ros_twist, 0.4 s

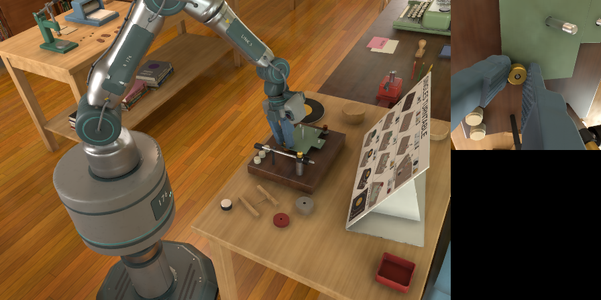R 547 180 71, 20 -14 -97, 80 -55 24, 18. Base. Camera 662 -810 876, -24 73 -63, 97 23 -10

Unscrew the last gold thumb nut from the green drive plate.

twist: {linear: {x: 0.000, y: 0.014, z: 0.000}, angular: {x: 0.01, y: -0.01, z: 1.67}}
gripper: {position: 0.011}
cmd_vel: {linear: {x: 0.000, y: 0.000}, angular: {z: 0.000}}
